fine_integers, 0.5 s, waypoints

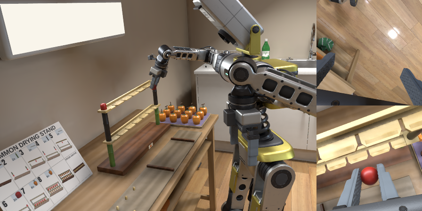R 379 -477 1109, 36 -27 -89, -60 -80 0, 27. L 220 400 1131, 0 0 -100, 0 100 0, 110. Base. Camera 477 1035 1489, -7 -95 -31, -99 10 -9
37921,-47715,110908,27749,-9212,6608,2667,21990,40036,113118,-1,-31412,11,11000,0,0,0

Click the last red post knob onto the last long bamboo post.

35323,-59200,114344,26022,-12228,6185,0,21982,40023,113136,1,-31415,4,11000,-12,-2,-3
